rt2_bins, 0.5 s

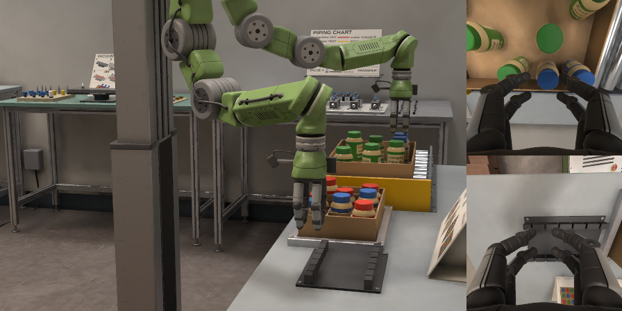R 363 -440 62, 0 -1 -100, 9 100 -1, 24, tips 19 -20 146, 18 20 146, -18 20 146, -18 -20 147. L 588 390 135, 0 -1 -100, 10 99 -1, 44, tips 19 30 146, 18 -30 146, -18 -30 146, -18 30 146. Base. Camera 454 -1881 474, -17 97 -19, 99 17 -1

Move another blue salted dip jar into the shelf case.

0 128 128 128 128 128 128 206 128 128 128 128 128 128 128 128 128 128 128 128 129 133 124 128 128 128 166 128 128 128 128 128 128 128 128 128 128 128 128 128 128 128
